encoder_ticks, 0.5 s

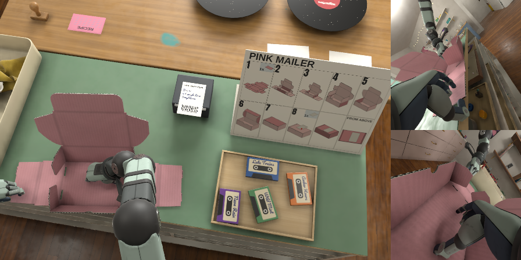R joints 125 -10 4 87 -41 -19 -53, 503 18 12, 1 1 -100, 9 100 1, 56, tips 14 -8 102, 13 84 105, 5 37 62, -8 34 55. L joints 131 65 17 101 2 -41 -110, 455 276 4, 9 -28 -95, -29 91 -30, 18, tips 13 -18 91, 14 -61 92, 5 -36 62, -8 -34 56. Torso joints 617. Base. Camera 224 -263 1100, 38 0 -92, 1 -100 1
3470,1929,2094,3037,1580,1832,1442,56,14,-8,102,13,84,105,5,37,62,-8,34,55,3537,2784,2242,3194,2075,1581,795,18,13,-18,91,14,-61,92,5,-36,62,-8,-34,56,617,0,0,2048

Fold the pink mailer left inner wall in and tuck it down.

3462,1926,2091,3037,1586,1833,1441,42,16,-7,102,13,75,107,5,37,62,-8,34,55,3419,2793,2305,3167,1968,1541,798,18,14,-18,91,13,-61,92,5,-36,62,-8,-34,56,616,0,0,2048
